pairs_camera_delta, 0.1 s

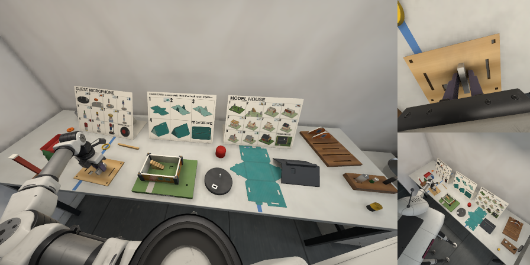R -517 191 702, 0 71 70, 98 14 -15, 23. Base. Camera 651, 0 -71 -70

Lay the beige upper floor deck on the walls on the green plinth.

position x=+1 y=+0 z=+0 rotation rx=+0.0 ry=-0.1 rz=+0.0 grip=-22 | base forward=+0 left=+0 turn_left=+0.0
